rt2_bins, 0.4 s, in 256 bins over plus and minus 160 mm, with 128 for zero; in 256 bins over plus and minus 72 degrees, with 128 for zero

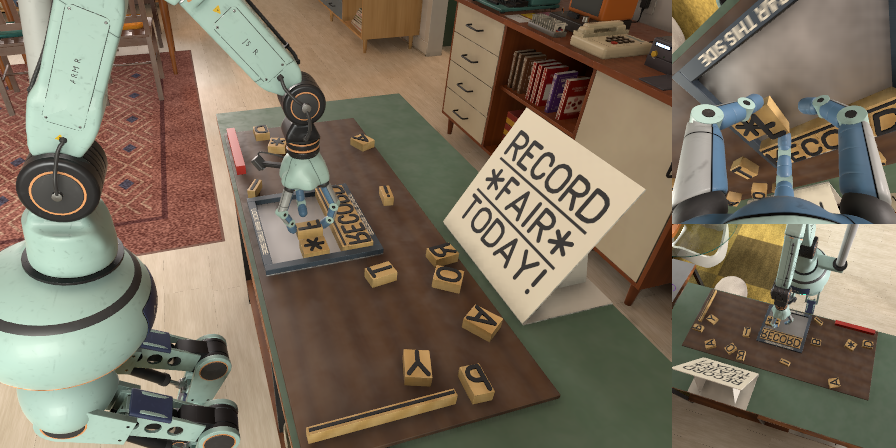R 360 -16 853, 0 -1 -100, 87 50 0, 49, tips 0 -35 147, 24 13 145, -30 18 147. Base. Camera 192 -799 1435, 23 77 -60, 96 -28 0

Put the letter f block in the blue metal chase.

0 128 126 115 128 128 128 167 128 122 129 129 129 128 122 135 130 128 128 128
